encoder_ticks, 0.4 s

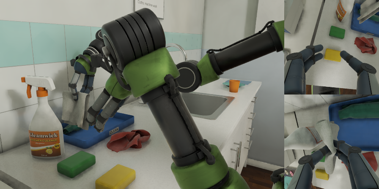R joints 7 55 60 53 -94 108, 793 -191 178, 20 21 -96, -22 -94 -26, 0, tips 0 -8 146, 12 4 148, -12 4 147. L joints -7 19 131 49 -104 112, 556 60 208, 54 -20 -82, -13 -98 15, 40, tips 0 29 146, 12 -28 146, -12 -28 147. Torso joints 616. Base. Camera 325 497 381, 30 -92 -24, -95 -31 1
2132,2675,2731,2656,981,3276,0,0,-8,146,12,4,148,-12,4,147,1964,2263,3535,2604,867,3325,40,0,29,146,12,-28,146,-12,-28,147,616,0,0,2048

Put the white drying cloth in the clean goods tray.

2132,2679,2736,2656,975,3283,0,0,7,138,12,-9,142,-12,-8,142,1964,2273,3538,2607,859,3335,40,0,29,146,12,-28,146,-12,-28,147,599,0,0,2048
